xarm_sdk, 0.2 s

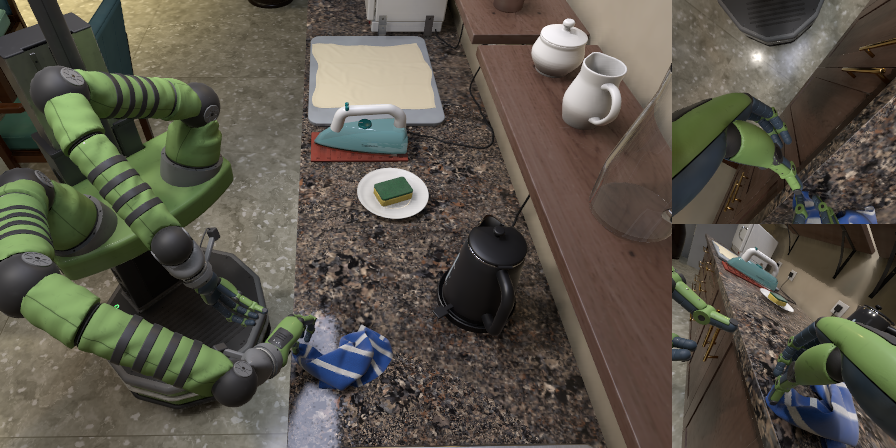R 699 2 24, -6 37 -93, -16 91 37, 19, tips 15 24 147, 23 58 144, 6 57 144. L 584 -19 37, 80 37 -47, 43 19 88, 50, tips 15 -9 146, 23 -73 144, 6 -73 144. Camera 1096 -303 991, -45 47 -76, 72 70 1
right.set_servo_cartesian([699.4, 2.3, 24.1, 158.0, 0.3, -170.5])
right.set_gripper_position(134)
right.move_thumb(15.2, 23.9, 146.6)
right.move_index(23.0, 57.7, 143.9)
right.move_middle(6.4, 57.4, 143.5)
left.set_servo_cartesian([583.7, -19.4, 37.4, 118.0, -0.3, 114.6])
left.set_gripper_position(356)
left.move_thumb(14.6, -8.6, 146.0)
left.move_index(23.4, -73.0, 144.1)
left.move_middle(5.6, -73.3, 144.3)

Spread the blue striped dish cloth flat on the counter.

right.set_servo_cartesian([698.6, 2.5, 28.1, 158.0, 0.2, -170.5])
right.set_gripper_position(164)
right.move_thumb(16.7, 19.5, 146.6)
right.move_index(22.9, 57.7, 143.8)
right.move_middle(6.4, 57.5, 143.5)
left.set_servo_cartesian([583.7, -19.4, 37.4, 118.0, -0.4, 114.7])
left.set_gripper_position(357)
left.move_thumb(14.6, -8.7, 145.6)
left.move_index(23.3, -73.0, 144.1)
left.move_middle(5.6, -73.4, 144.2)
